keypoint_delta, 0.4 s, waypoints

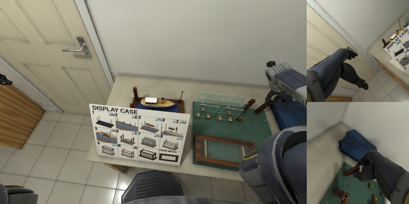R 624 597 399, 1 100 0, 99 -1 -15, 4, tips 15 34 124, 15 62 125, 6 44 70, -10 40 62, -21 40 56. L -453 308 214, 8 98 19, -36 21 -91, 96, tips 15 12 123, 21 -106 124, 4 -106 125, -13 -107 122, -28 -104 102. Base. Head -9 56. Camera 1540, 0 83 55, 100 0 0

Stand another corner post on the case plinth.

R500480500504499499495499500t501509497i501493498m500500496r500500496l500501497 L500500500 B500500500
